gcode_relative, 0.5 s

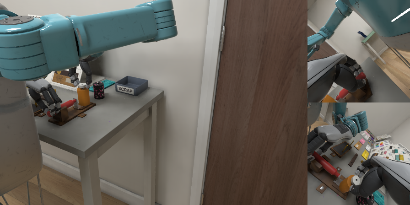R 458 3 894, 0 0 -100, 2 100 0, 35, tips 15 21 124, 24 71 125, 7 72 125. L 306 7 848, 0 -39 -92, 1 92 -39, 16, tips 15 -33 123, 24 -64 125, 7 -65 124. Base. Camera -216 -665 1277, 78 43 -45, 49 -87 1

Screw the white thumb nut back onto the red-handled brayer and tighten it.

T1 G91 G1 X-0.3 Y-1.0 Z-0.2 A-0.3 B-0.2 C52.9 S35.4
T2 G91 G1 X0.0 Y0.0 Z0.0 A0.0 B0.0 C0.0 S1.4
